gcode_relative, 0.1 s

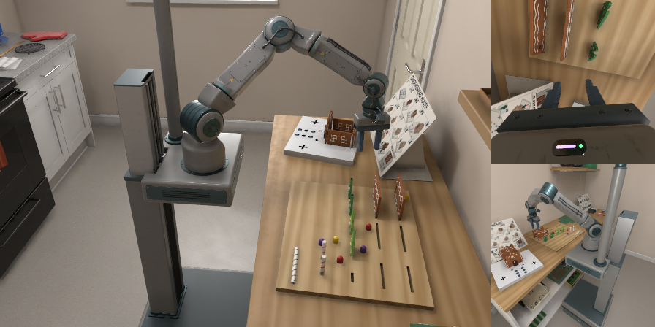R 618 89 183, 2 -4 -100, -97 -22 -1, 46. Base. Camera 359 -1272 984, -10 83 -55, 99 11 -1

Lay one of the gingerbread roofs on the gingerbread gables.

G91 G1 X14.9 Y-15.9 Z-3.3 A0.6 B0.3 C-2.7 S46.1
